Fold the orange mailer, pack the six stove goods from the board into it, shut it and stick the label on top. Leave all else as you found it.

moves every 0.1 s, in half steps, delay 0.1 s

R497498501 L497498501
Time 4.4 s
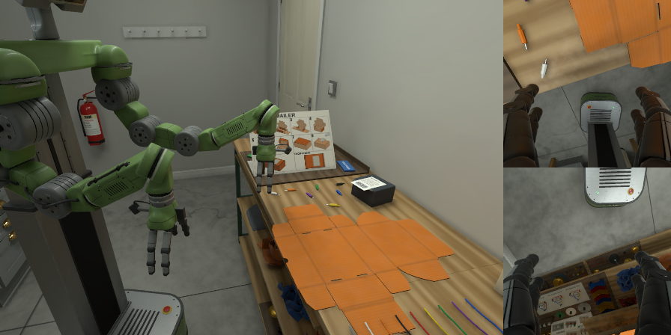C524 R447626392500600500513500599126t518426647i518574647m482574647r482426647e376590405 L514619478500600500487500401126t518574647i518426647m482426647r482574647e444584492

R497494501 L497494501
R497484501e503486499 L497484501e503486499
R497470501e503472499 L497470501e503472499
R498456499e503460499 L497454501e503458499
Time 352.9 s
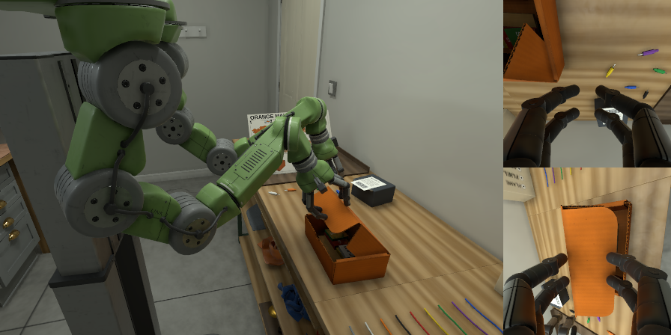C524 R556603408554584507416554489052t518466646i518534646m482536646r482466646e468579357 L571606459537592507482500598021t519518646i518482647m482482647r482519646e478583449

Rm500499501 L579516451469508518500
L600516441463510521500
L597518438463510521500
L589520431464508519500
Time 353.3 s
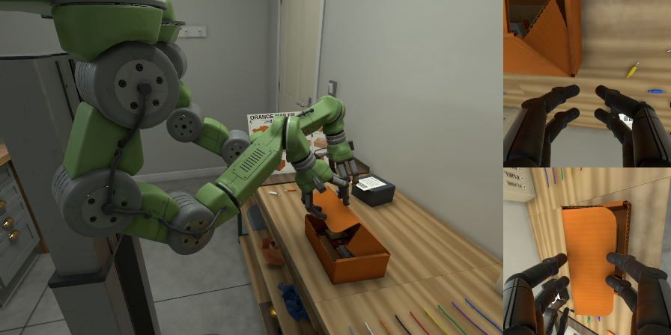C524 R556603408554584507417554489052t518466646i518534646m482535647r482466646e469579357 L586610449525596486486518597021t519518646i518482647m482482647r482519646e499570451

L581524426466508516500
Rm500498500 L556532424475506510500
L531542425485502505500
L511552424
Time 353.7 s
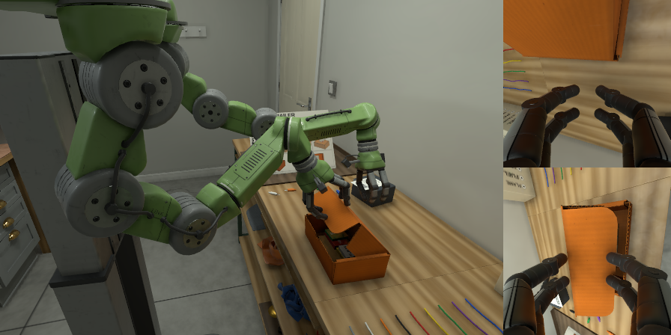C524 R556603408554584507417554489052t518466646i518534646m482535647r482466646e468579357 L600617433512593466488536593021t519518646i518482647m482482647r482519646e515555449

L501554425
Rm500499499 L492554438499500497500
Rm500499499 L487546458
L481532478
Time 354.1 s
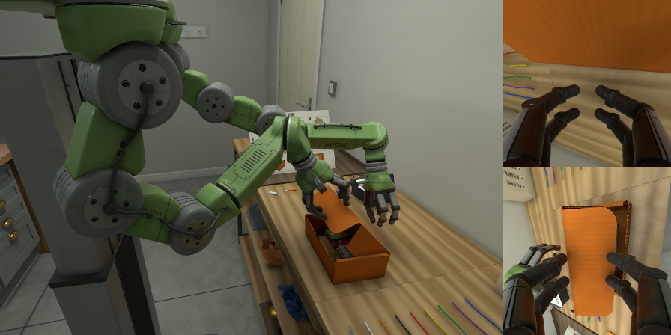C524 R556603408554584507417554490052t518466646i518534646m482534647r482466646e468579357 L600628420512593464488537592021t519518646i518482647m482482647r482519646e516556444

L479518491
L485506497
hold
hold
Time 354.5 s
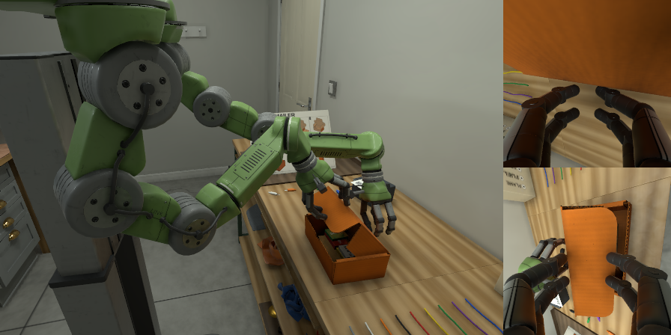C524 R556603408554584507417554489052t518466646i518534646m482534646r482466646e468579357 L597631418512593464488537592021t519518646i518482647m482482647r482519646e512561443

hold
Rm500500501 L494498498
R500502500 L488498497
R505508503499496502500
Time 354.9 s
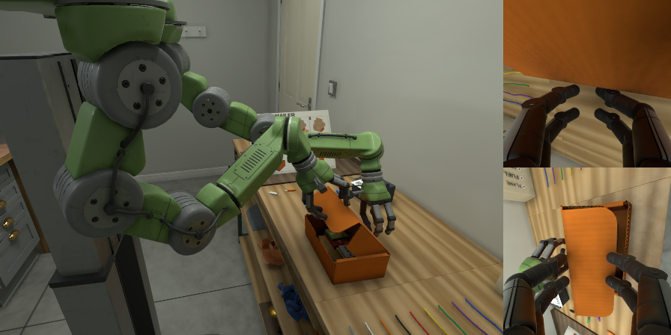C524 R556603408554584507416554489052t518466646i518534646m482534646r482466646e468579357 L596631417513593464488537592021t519518646i518482647m482482647r482519646e511562443

R513516506498494503500
R517524506498496506500
R516528505499498509500
R509534504500500512500
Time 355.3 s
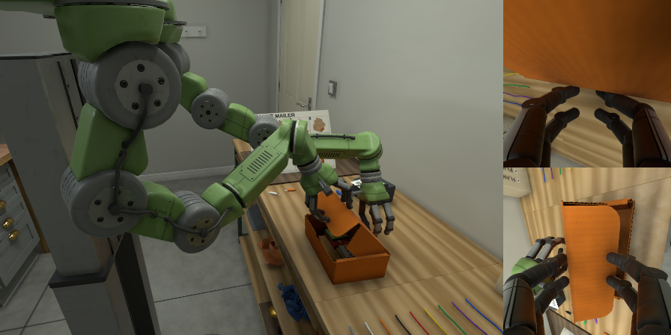C524 R559607409549587508414550486052t518465646i518534646m482535647r482465646e472578359 L596631417513592464488537592021t519519647i518482647m482482647r482519646e511562443

R503536502498500511500
R498536499500500504500m500498500
R497532498502500494500
R497520498r500501500 Lt499500500
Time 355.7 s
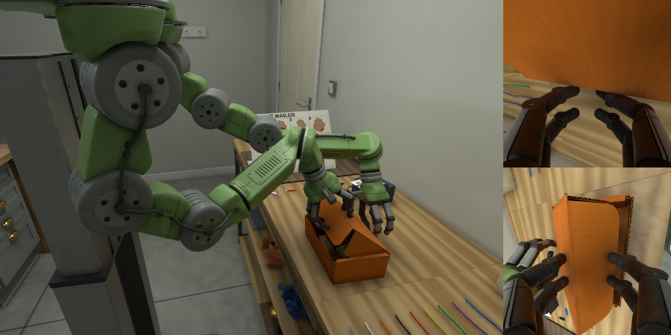C524 R560614409546588507413547486054t518465646i518536647m482536647r482465646e472580359 L596631417512592464488537592021t519519647i518482647m482482647r482519646e511562443

Rm500496499
Ri500498500r500502500
Rt500505499i500492499m500491498r500508499
R498504499499500497500t500506499i500490498m500490498r500509499
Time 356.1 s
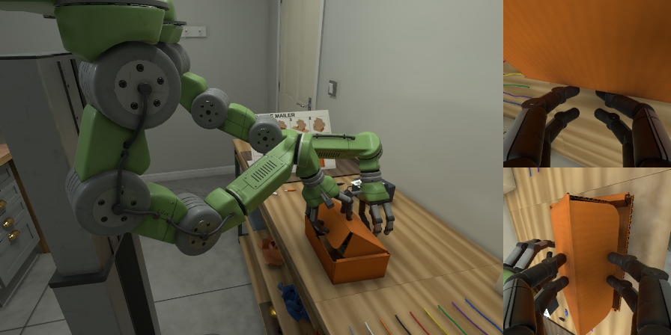C524 R559615409547588508413548486054t518465646i518535647m482535647r482465646e471580358 L596631417512592464488537592021t518519647i518482647m482482647r482519646e511562443

R492514497503500488500t500506499m500491499 Lt501500500
R485524497504500479500i500494499m500494499
R482526498503500476500m500496500
R485522497502500478500t500501500i500499500m500499500r500503499
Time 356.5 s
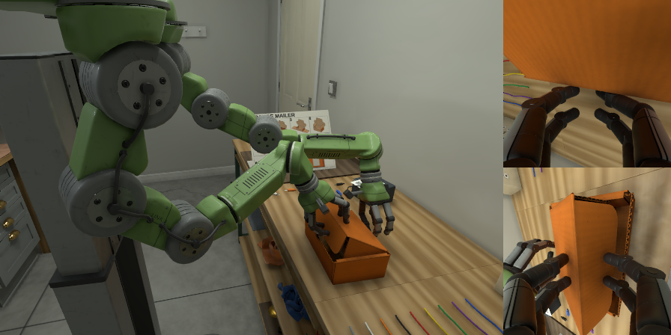C524 R558619409557582509419558487045t518469646i518530645m482530646r482469646e465583354 L596631417512593464488537592021t518519647i518482647m482482647r482519646e511562443

R489512498503500485500i500501500m500501500r500502499
R494504498t500499501i500502501m500502501r500501500
Rt500499500r500499500
Ri500502500m500501500
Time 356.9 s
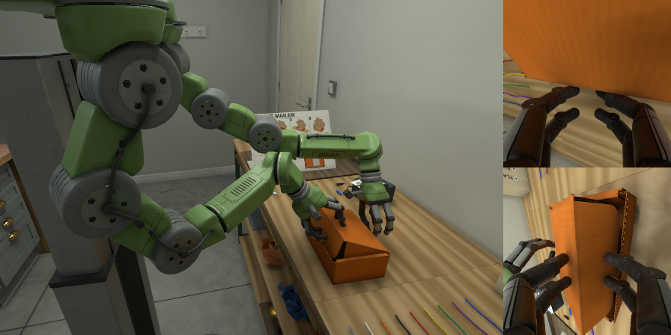C524 R557621409562578510423563488048t518468646i518532646m482532646r482469646e462585351 L596631417512592464488537592021t518519647i518482647m482482647r482519646e511562443

Rt500499500i500501500m500501500r500498500
R500500500501500503500t500498500i500503500m500502500r500497500
R497502501497500519500i500503501r500498501
R497498501499500497500m500502501
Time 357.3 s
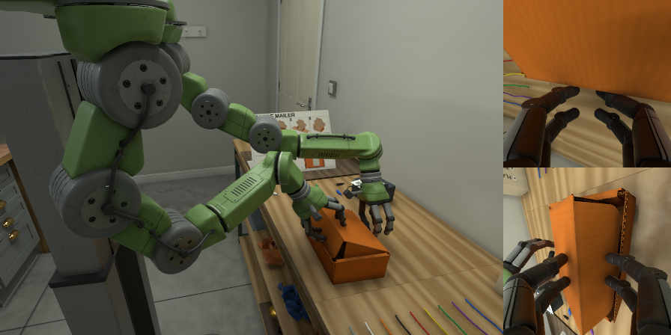C524 R556621409557581509420558487052t518466646i518534646m482534646r482466646e464584353 L596631417513592464488537592021t519519647i518482647m482482647r482519646e511562443

R500496500
hold
Rm500499500
Ri500499500
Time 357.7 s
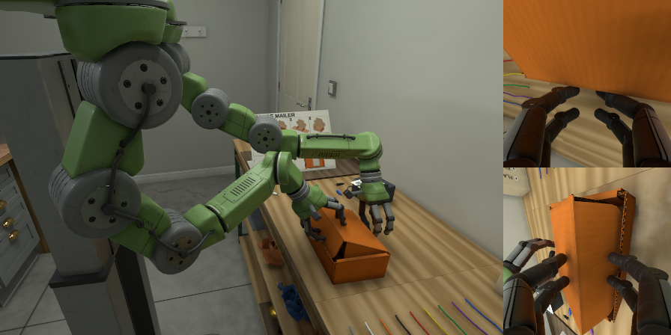C524 R557621409562578510423562487054t518466646i518536647m482537647r482466647e462585351 L596631417513592464488537592021t519519647i518482647m482482647r482519646e511562443

R500502500500500507500m500498500 Lt500499500
R502504501495500526500i500498500m500497500
R501506503494502543500
R499504502492502550500i500498500m500497500 Li500499500
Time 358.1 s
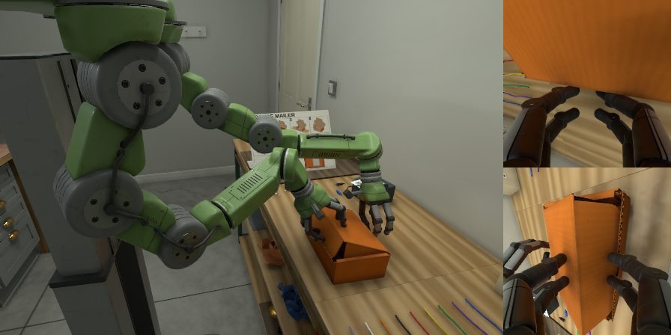C524 R557621409549587508414549487054t518465646i518535647m482535647r482465647e468582356 L596631417513592464488537592021t518519647i518482647m482482647r482519646e511562443

R493508500491500551500t500501501 Lt500499500
R491508499490498553500m500500499r500501500
R491512499490498553500
R496516500493500548500
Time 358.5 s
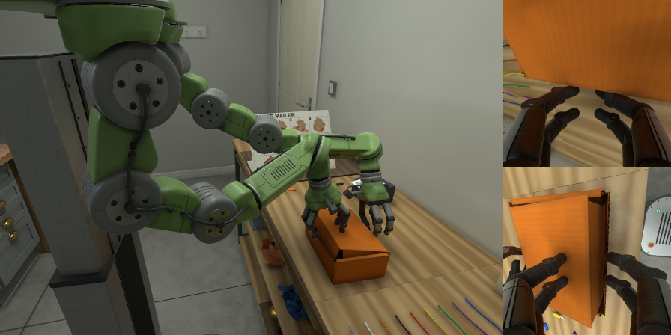C524 R555624409515599502402515485052t519465647i518534647m482534646r482463647e482574365 L596631417512593464488537592021t518518647i518481647m482482647r482519646e511562443

R497522501494500539500m500501500r500504499
R496520500497500524500
R496516500498500511500r500504500
Rr500501500
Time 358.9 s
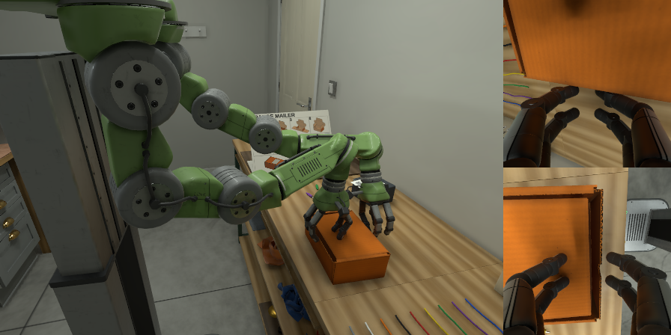C524 R554627409496600500401496485052t519466647i518534647m482534646r482466646e491570368 L596631417512592464488537592021t518518647i518481647m482482647r482519646e511562443

Lt500501500
Rr500499500
Li500501500
R496500500t500504500i500496500m500496501r500503501 L500496500t500504500i500497500m500496500r500503500
R494474498t500510500i500490500m500491501r500509501 L508488503t500507500i500494500m500494500r500506500
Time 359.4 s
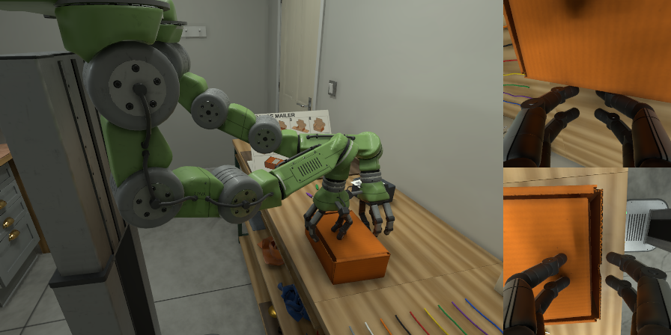C524 R554627409496600499401496485052t519466647i518534647m482534646r482466646e491570369 L596631417512592464488537592022t518519647i518481647m482482647r482519646e511562443

R493446500t500512500i500487500m500488500r500512500 L514472504t500507500
R495426504t500512500i500488500m500487500r500513500 L512444503t500503500
R495432504t500510497i500485496m500484496r500515496 L502426504499496497500
R496460502t500501500i500498500m500498500r500501500 L498426518495484492500t500499500
